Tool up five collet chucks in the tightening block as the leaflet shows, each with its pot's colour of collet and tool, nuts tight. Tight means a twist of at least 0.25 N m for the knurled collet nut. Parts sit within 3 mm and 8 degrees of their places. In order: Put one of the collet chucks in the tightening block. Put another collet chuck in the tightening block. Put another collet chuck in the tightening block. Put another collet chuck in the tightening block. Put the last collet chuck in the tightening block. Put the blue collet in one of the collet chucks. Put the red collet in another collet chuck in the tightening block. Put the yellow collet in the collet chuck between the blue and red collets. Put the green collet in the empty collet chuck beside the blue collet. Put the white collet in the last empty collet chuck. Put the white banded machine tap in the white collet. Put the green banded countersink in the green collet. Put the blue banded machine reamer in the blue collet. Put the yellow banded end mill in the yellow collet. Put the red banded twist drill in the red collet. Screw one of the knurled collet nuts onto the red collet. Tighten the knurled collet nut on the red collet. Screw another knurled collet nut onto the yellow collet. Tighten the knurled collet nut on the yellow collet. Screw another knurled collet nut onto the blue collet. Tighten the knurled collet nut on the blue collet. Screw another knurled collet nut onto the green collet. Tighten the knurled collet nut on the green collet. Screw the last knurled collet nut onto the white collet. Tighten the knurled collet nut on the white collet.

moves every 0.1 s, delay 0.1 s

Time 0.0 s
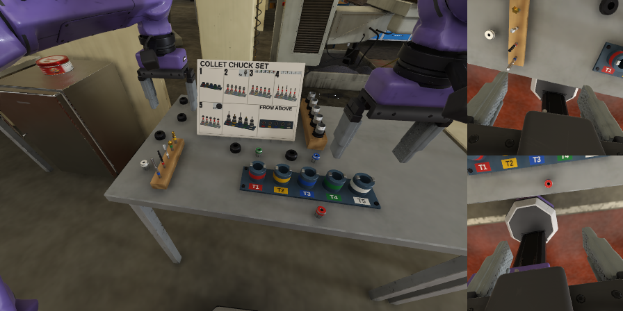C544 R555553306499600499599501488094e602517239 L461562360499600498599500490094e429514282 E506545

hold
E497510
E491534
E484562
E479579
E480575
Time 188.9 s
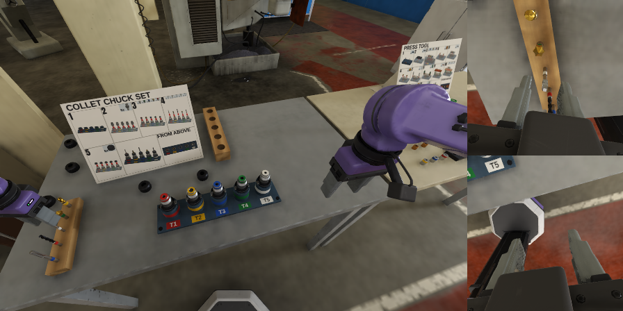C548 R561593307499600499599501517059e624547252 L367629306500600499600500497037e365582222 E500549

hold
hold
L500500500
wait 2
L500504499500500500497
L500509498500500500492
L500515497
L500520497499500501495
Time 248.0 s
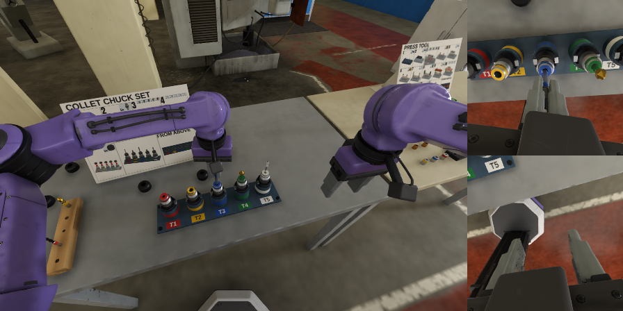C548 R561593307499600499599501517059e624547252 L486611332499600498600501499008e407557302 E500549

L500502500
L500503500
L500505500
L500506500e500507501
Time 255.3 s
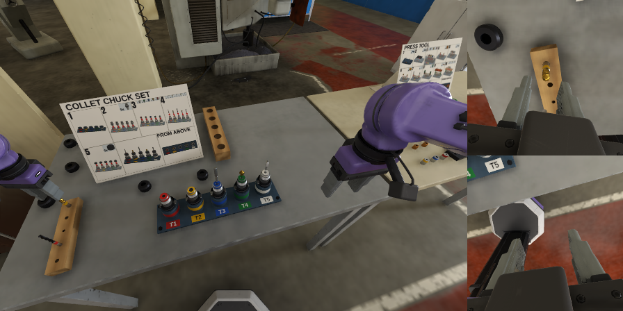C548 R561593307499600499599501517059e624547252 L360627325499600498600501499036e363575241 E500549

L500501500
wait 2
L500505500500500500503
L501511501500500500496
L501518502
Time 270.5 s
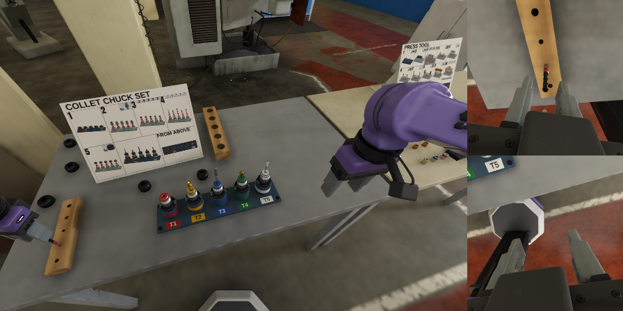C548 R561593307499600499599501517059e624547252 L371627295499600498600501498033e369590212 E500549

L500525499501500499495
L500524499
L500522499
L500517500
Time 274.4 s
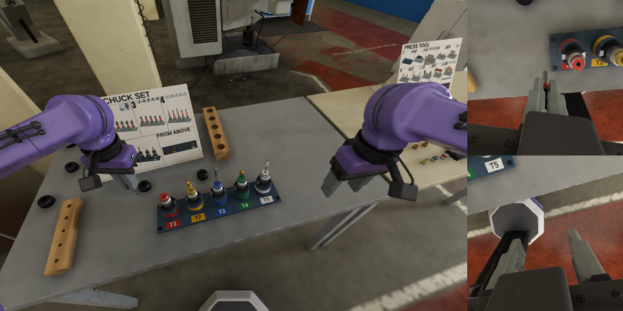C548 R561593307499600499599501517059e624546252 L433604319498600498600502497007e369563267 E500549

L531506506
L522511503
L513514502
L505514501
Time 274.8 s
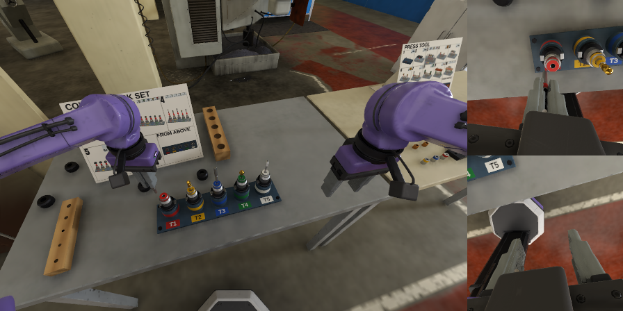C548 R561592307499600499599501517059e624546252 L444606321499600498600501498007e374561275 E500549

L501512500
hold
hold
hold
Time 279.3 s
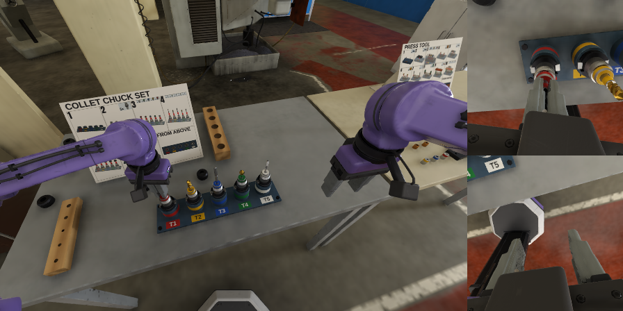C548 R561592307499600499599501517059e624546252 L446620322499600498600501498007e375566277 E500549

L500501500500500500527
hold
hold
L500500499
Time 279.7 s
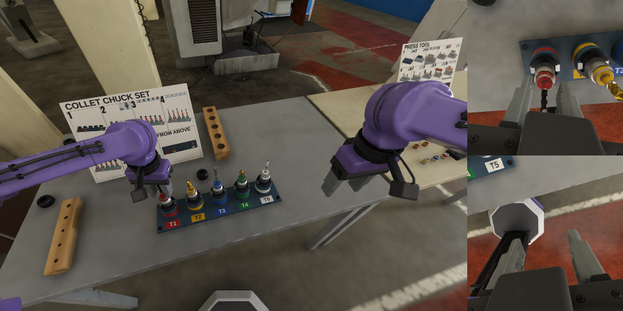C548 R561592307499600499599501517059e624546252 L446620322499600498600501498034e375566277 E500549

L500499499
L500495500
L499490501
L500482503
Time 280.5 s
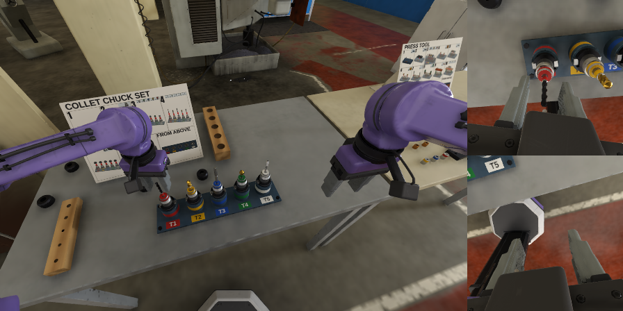C548 R561592307499600499599501517059e624546252 L446611323500600498600500498048e375563277 E500549

L466486528500500500509e496503494
L455505534
L451517537500500500506
L451526536
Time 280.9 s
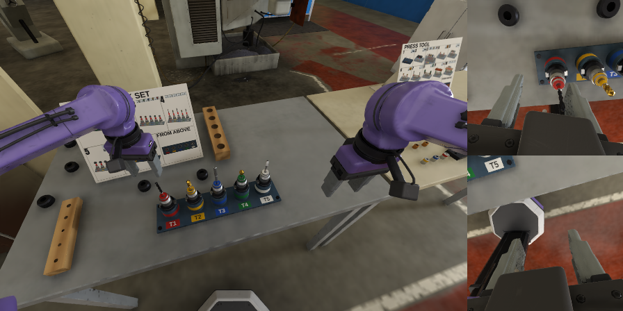C548 R561592307499600499599501517059e624546252 L436606332500600498600500498063e374562276 E500549

L454531533
L458540527500499501500
L463547522500499501503
L470552518e497519498
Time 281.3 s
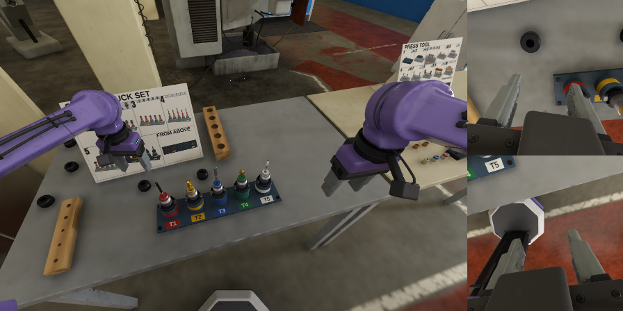C548 R561592307499600500599501517059e624546252 L423616342500600498600500498066e373566274 E500549

L478552514e499519500
L486550510e499517501
L492545506e500514501
L497539503e501512501
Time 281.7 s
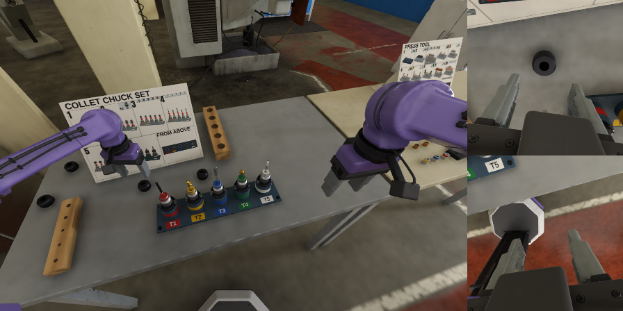C548 R561592307499600499599501517059e624546252 L416632346500600498600500499066e373571274 E500549

L500532501
L501525501
L501519501
L501513500
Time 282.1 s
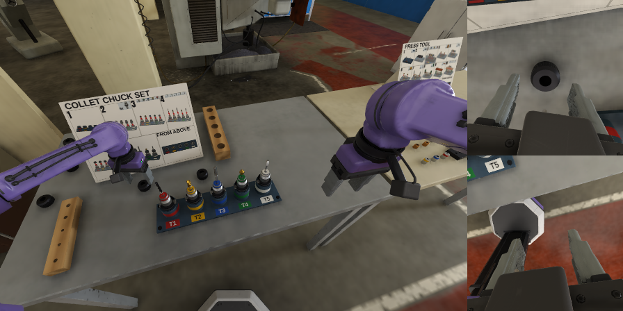C548 R561592307499600499599501517059e624546252 L415641347500600498600500498066e373574275 E500549

L500507500
hold
hold
hold
L500503500500500500503
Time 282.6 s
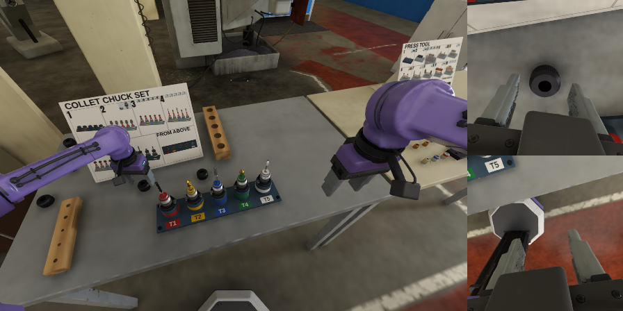C548 R561592307499600499599501517059e624546252 L415644347500600498600500498066e373575275 E500549

L500506500500500500494
L501510500
L501512500
L500511500
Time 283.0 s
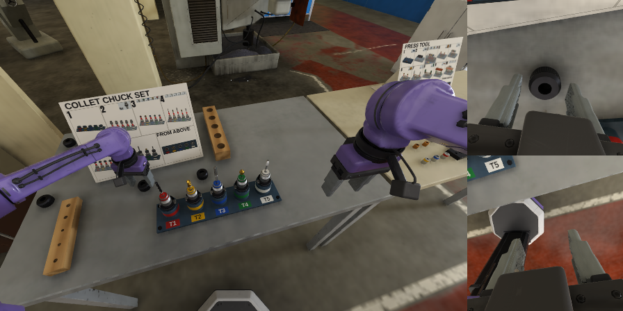C548 R561592307499600499599501517059e624546252 L415646347500600498600500498060e373575275 E500549

L500509500
L500506500
L500503500500500500503
hold
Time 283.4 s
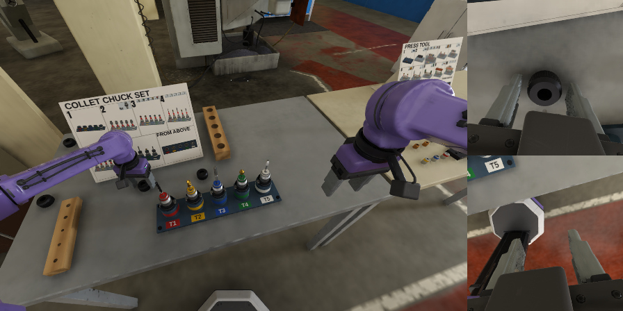C548 R561592307499600499599501517059e624546252 L416648347500600498600500498062e374576276 E500549

L500500500500500500496
L500500499500500500460
L500500499500500500460
L500500500500500500490
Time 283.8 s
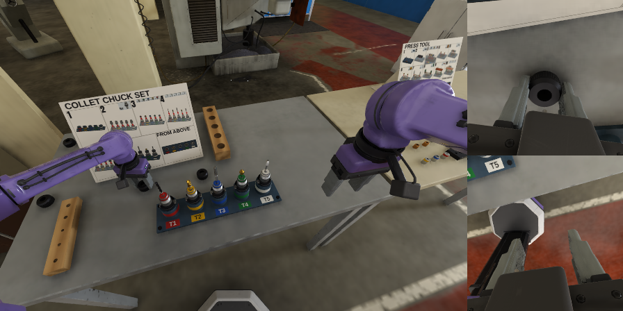C548 R561592307499600499599501517059e624546252 L416649347500600498600500498041e374576276 E500549

L500500500500500500490
L500500500500500500490
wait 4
L500497500
L500492500
L500485500
L500479499
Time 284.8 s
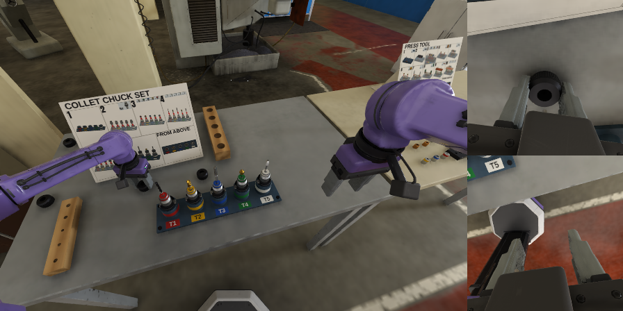C548 R561592307499600499599501517059e624546252 L415648347500600498600500498040e374576276 E500549

L500471499
L501464499500500501500e497492497
L502457499
L504452497
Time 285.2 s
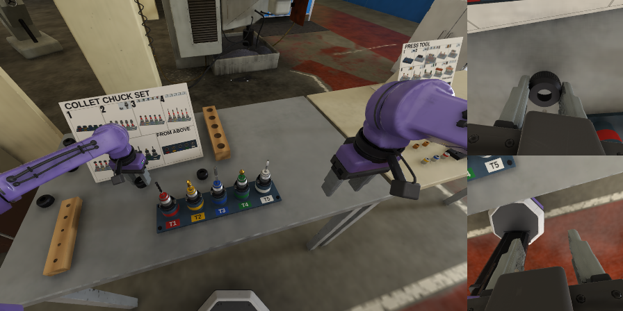C548 R561592307499600499599501517059e624546252 L416640347500600499600500498040e373574275 E500549

L508447494
L511444490
L517444487
L521446484e501484500
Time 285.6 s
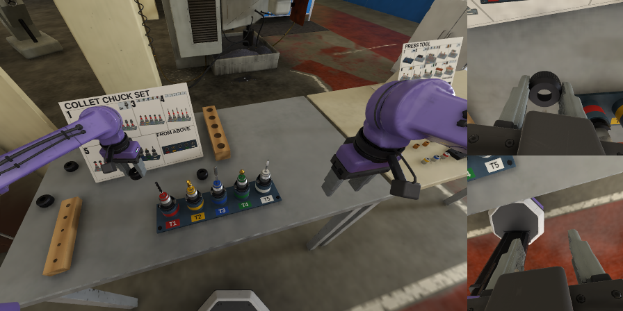C548 R561591307499600499599501517059e624546252 L417625345499600499600501498040e372569274 E500549

L524449482e502485502
L526452480
L530456477
L533461474
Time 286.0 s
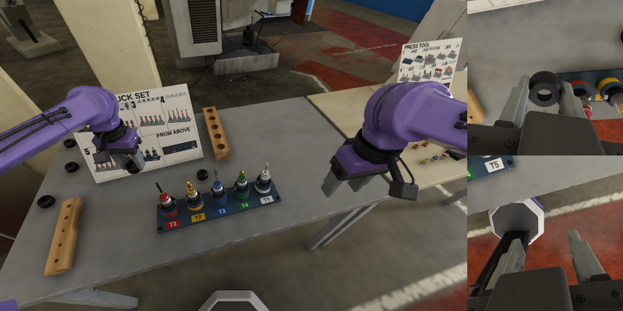C548 R561593307499600499599501517059e624546252 L424610340499600499600501498040e373565274 E500549

L536470472500500500500
L536480471
L534490471
L531496473
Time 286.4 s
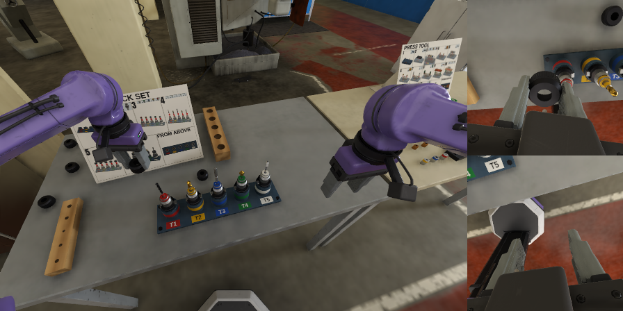C548 R561593307499600499599501517059e624547252 L434600332499600499600501498040e374560274 E500549

L528499476
L525500479e505498506
L519503484e504500505
L514506489
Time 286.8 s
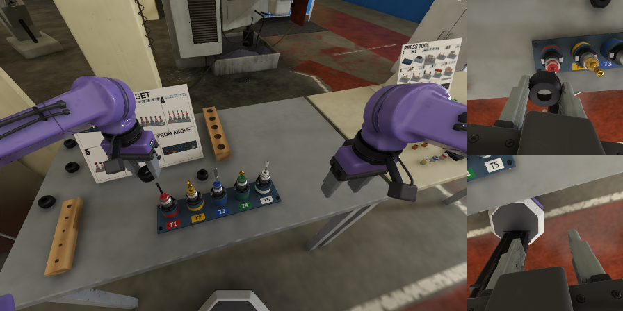C548 R561593307499600499599501517059e624547252 L442599325499600499600501498040e375558276 E500549

L508508494
L504508497
hold
hold
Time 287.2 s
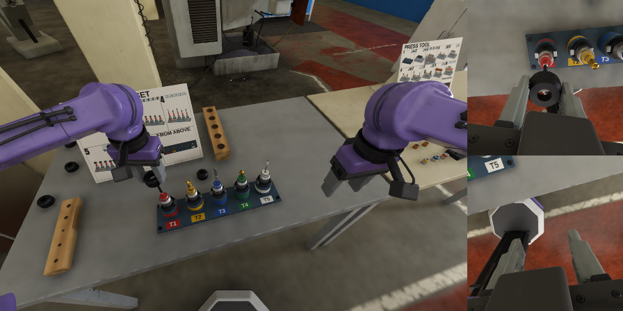C548 R561592307499600499599501517059e624546252 L446600321499600499600501498040e376558277 E500549

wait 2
L500500500
L500502500
L500504501
L500506501
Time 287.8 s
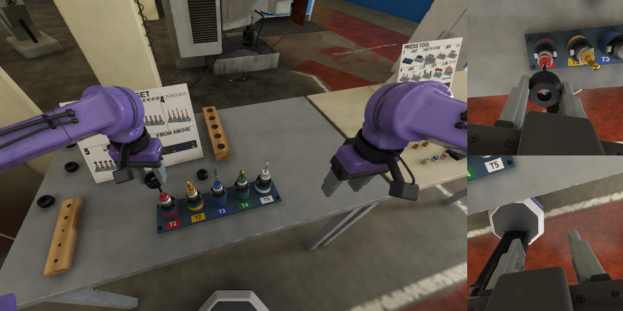C548 R561592307499600499599501517059e624546252 L446601321499600499600501498040e376558277 E500549

L500507502
L500508501
L500508501
L500508500
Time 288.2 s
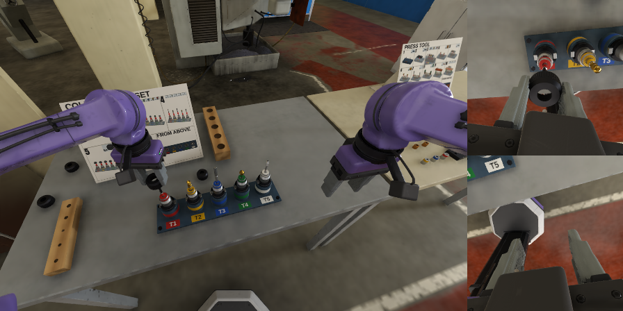C548 R561592307499600499599501517059e624546252 L447604322499600499600501498040e376559277 E500549

L500507500
L500507499
L500507500
L499507500
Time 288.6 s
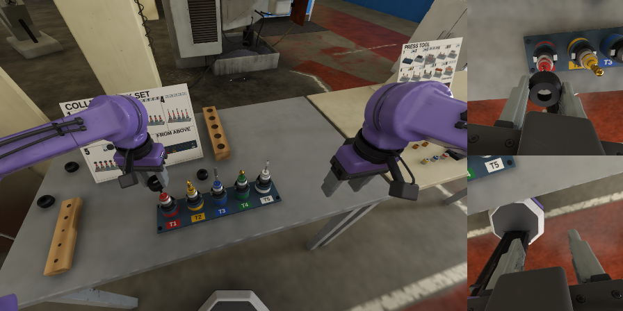C548 R561592307499600499599501517059e624546252 L447606322499600499600501498040e376560277 E500549

L499507500
L499507499
L500507499
L500507499
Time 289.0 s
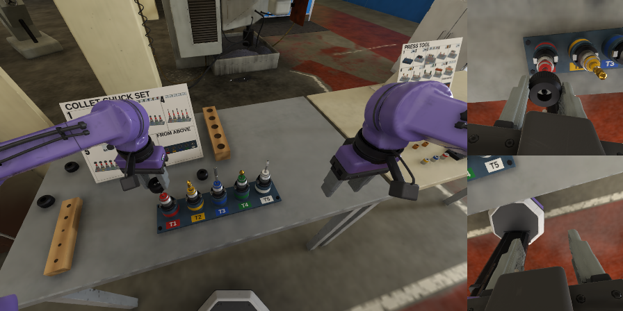C548 R561592307499600499599501517059e624546252 L446608322499600499600501498040e375561277 E500549

L500507499
L500507500
L500508500
L500508500
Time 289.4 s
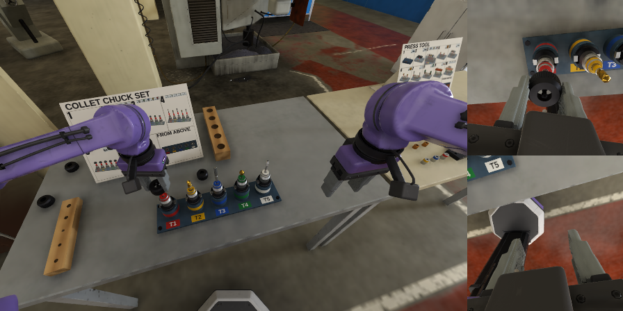C548 R561592307499600499599501517059e624546252 L446611322499600499600501498040e375562277 E500549

L501508500
L500507500
L500507500
L500506500
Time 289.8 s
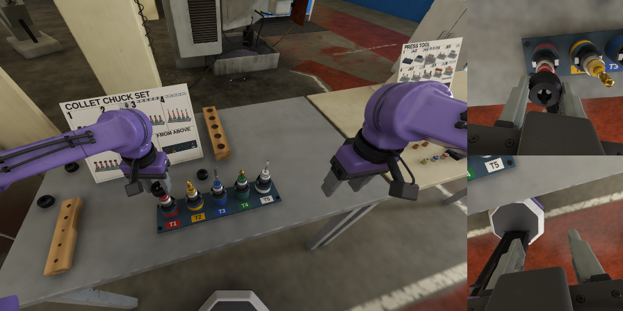C548 R561592307499600499599501517059e624546252 L446613322499600499600501498040e375562277 E500549

L500507499e499506500
L500507500
L500507500
L500507500
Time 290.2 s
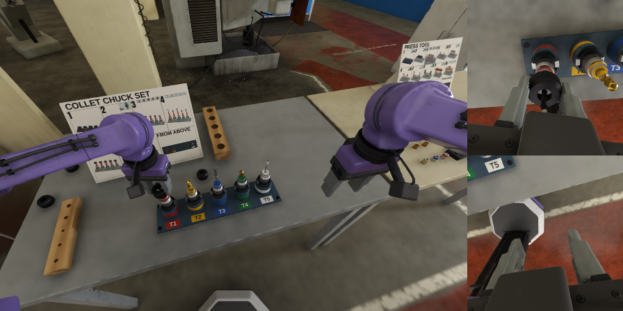C548 R561592307499600499599501517059e624546252 L446615322499600499600501498040e375564277 E500549

L500507499
L501507499
L501507499
L501507499
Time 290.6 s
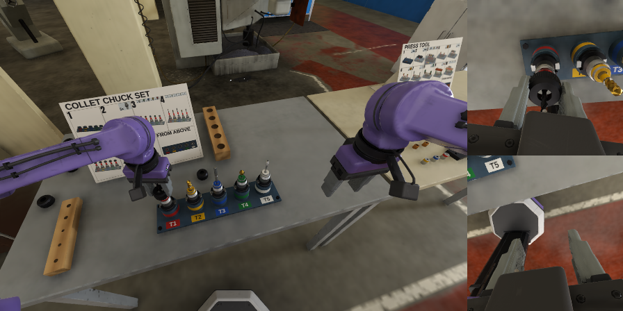C548 R561592307499600499599501517059e624546252 L446618322499600499600501498040e375565277 E500549

L500507500
L500507500
L500507500
hold
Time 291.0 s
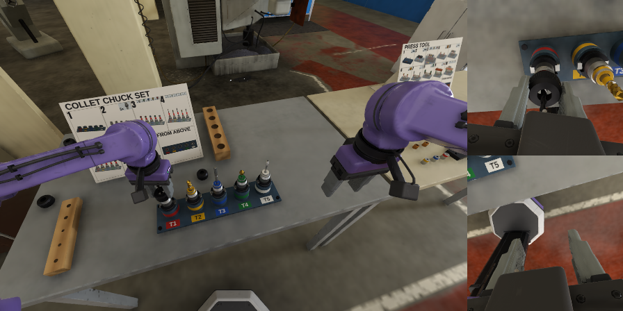C548 R561592307499600499599501517059e624546252 L447620322499600499600501498040e375566277 E500549

hold
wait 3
L499500500
hold
L499501500
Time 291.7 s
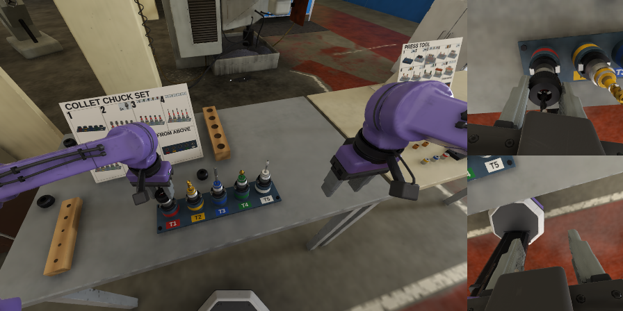C548 R561592307499600499599501517059e624546252 L447622322499600499600501498040e375566277 E500549

L499501500
L499502500
L500502500
L500502500
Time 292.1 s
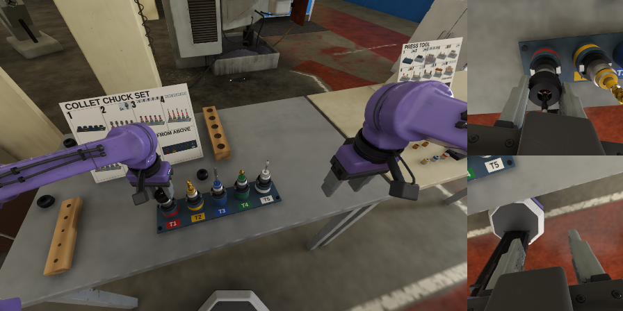C548 R561592307499600499599501517059e624546252 L446622322499600499600501498040e375566277 E500549

L501502500
L500502500
L500503500
L500503500
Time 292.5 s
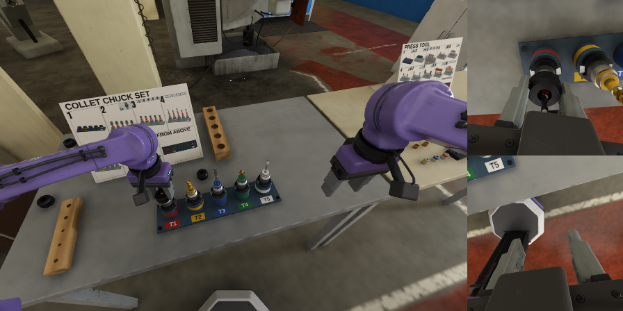C548 R561592307499600499599501517059e624546252 L446623322499600499600501498040e375566277 E500549

L500504500
L500503499
L500503499
L500503499
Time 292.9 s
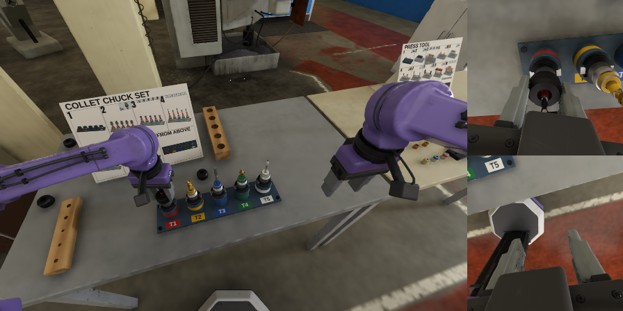C548 R561592307499600499599501517059e624546252 L446624322499600499600501498040e375567277 E500549

L500503499
hold
L500503500500500500500
L500500500
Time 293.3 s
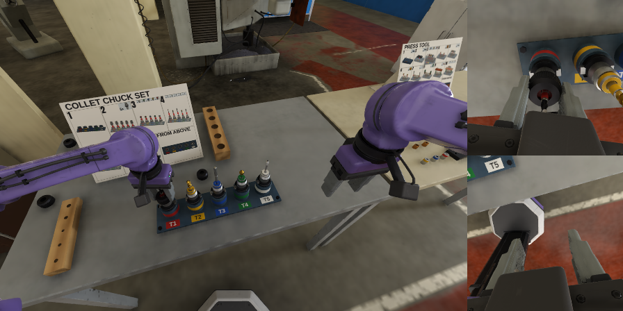C548 R561592307499600499599501517059e624546252 L446624322499600499600501498040e374567277 E500549

hold
hold
hold
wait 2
L500499499500500500506
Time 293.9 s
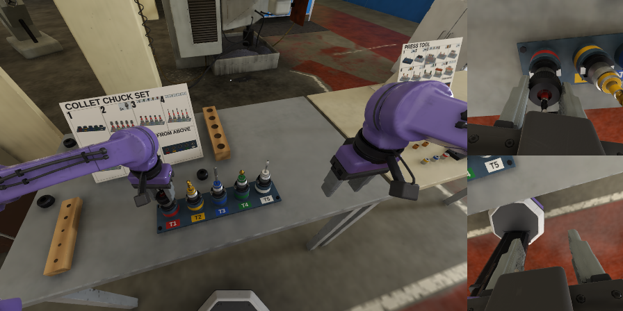C548 R561592307499600499599501517059e624546252 L446624322500600498600500498040e375567277 E500549

hold
hold
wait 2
L500500500
hold
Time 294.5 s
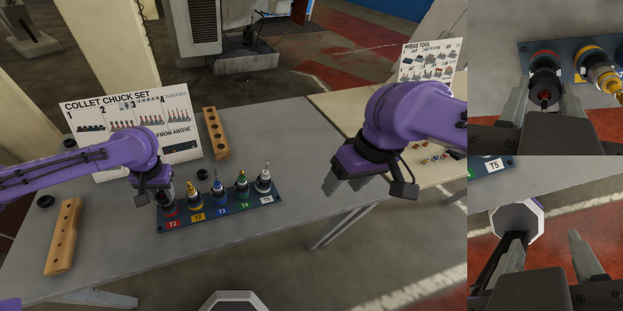C548 R561592307499600499599501517059e624546252 L446624322500600498600500498041e375567277 E500549

hold
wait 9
L500500499500504500500
L500500499500510500500
L500500499500516500500
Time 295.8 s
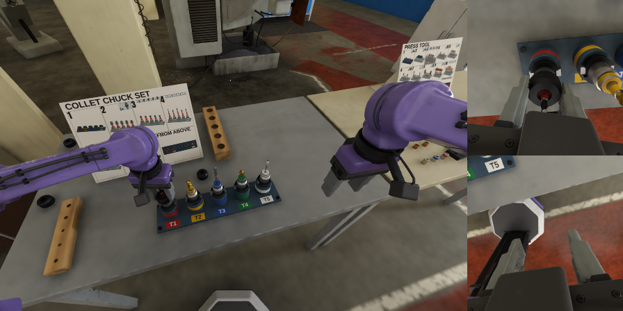C548 R561592307499600499599501517059e624546252 L446624322500600498600500498041e375567277 E500549

L500500500500519500500
L500500500500521500500
L500500500500522500500
L500500500501522500500
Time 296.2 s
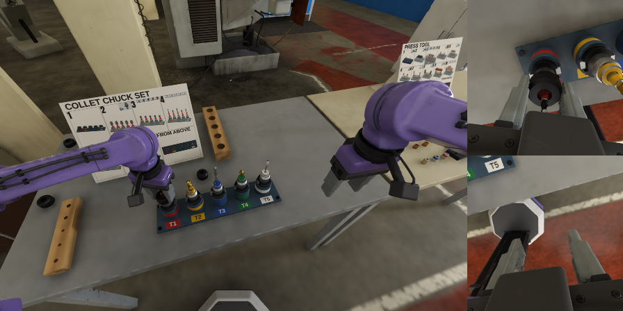C548 R561592307499600499599501517059e624546252 L446624322499600498598500480041e375567277 E500549

L500500500501522500500
L500500500500521500500
L500500500500521500500
L500500500500521500500
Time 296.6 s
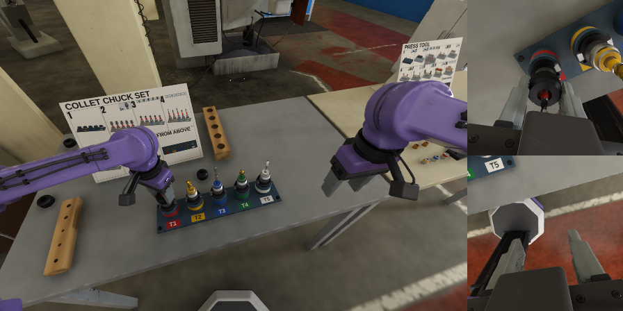C548 R561592307499600499599501517059e624546252 L447624322499600499591500458041e375568277 E500549

L500500499500522500500
L500500499500522500500
L500500499500522500500
L500500500500522500500
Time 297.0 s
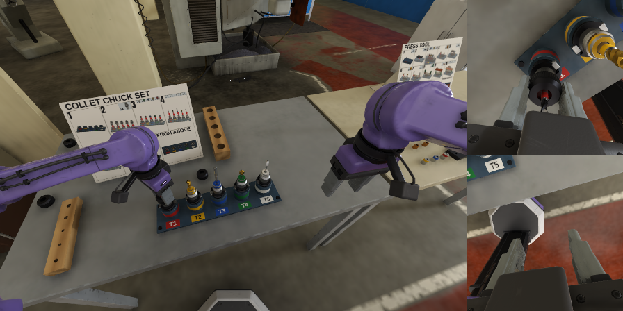C548 R561592307499600499599501517059e624546252 L447625321499600499580500440041e375568277 E500549

L500500500500522500500
L500500500500522500500
L500500500500521500500
L500500500500518500500
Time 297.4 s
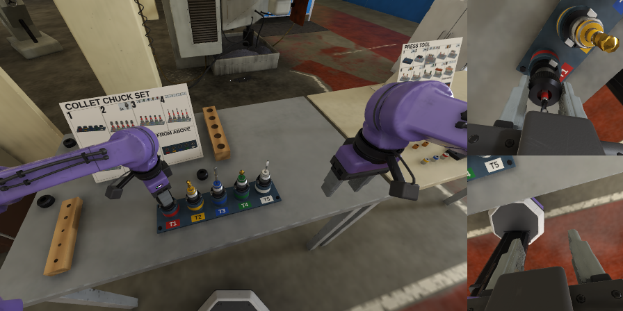C548 R561592307499600499599501517059e624546252 L447625321499600499562500421041e375568277 E500549

hold
hold
hold
hold
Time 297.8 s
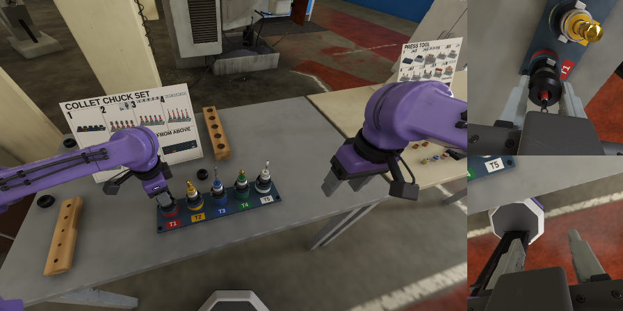C548 R561592307499600499599501517059e624546252 L447625321498600500549500413041e375569277 E500549

hold
L500500500500509500500
L500500499500524500500
L500500499500539500500
L500500499500548500500
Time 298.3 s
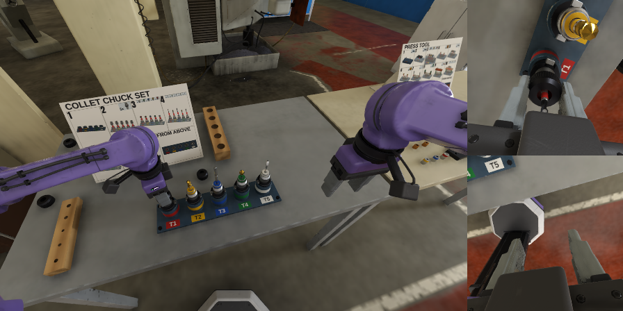C548 R561592307499600499599501517059e624546252 L447625321498600500542500409041e375569277 E500549

L500500499500551500500
L500499500500552500500
L499499500500553500500
L499499500500553500500
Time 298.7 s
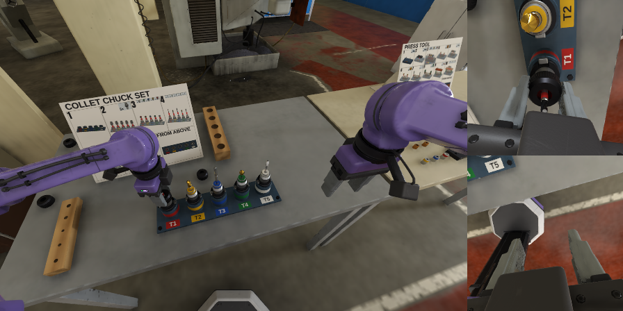C548 R561592307499600499599501517059e624546252 L447625321498600500498500400041e375570277 E500549

L499499500500553500500
L500500500500553500500
L500500500500553500500
L500500500500553500500
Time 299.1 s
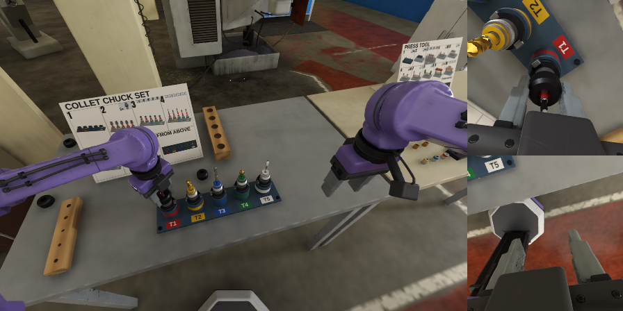C548 R561592307499600499599501517059e624546252 L447625320499600501439500421041e374571277 E500549

L500500500500553500500
L500500500500553500500
L500500500500553500500
L500500500500553500500
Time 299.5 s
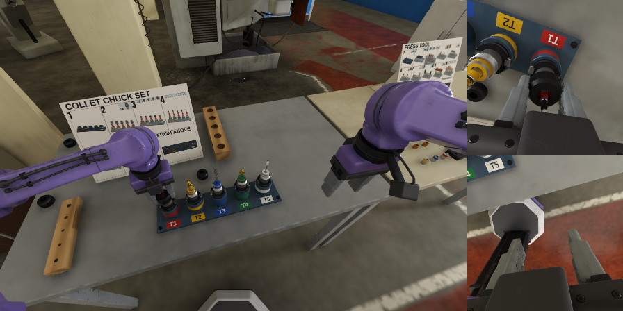C548 R561592307499600499599501517059e624546252 L446625320500600502406500466041e375572277 E500549

L500500501500553500500
L500500501500553500500
L500500501500553500500
L500500501500553500500
